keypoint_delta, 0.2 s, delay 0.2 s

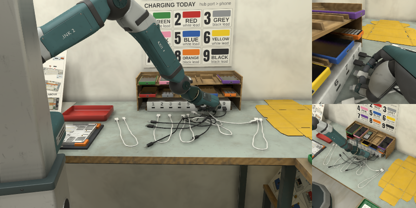R 207 345 1029, 7 77 64, 99 -1 -11, 4, tips 18 33 106, 18 60 108, 7 45 62. Base. Camera 1178, -1 29 96, 100 3 0

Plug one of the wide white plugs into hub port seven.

R499499505504502498495502499t501509495i502490494m500500500 B500500500
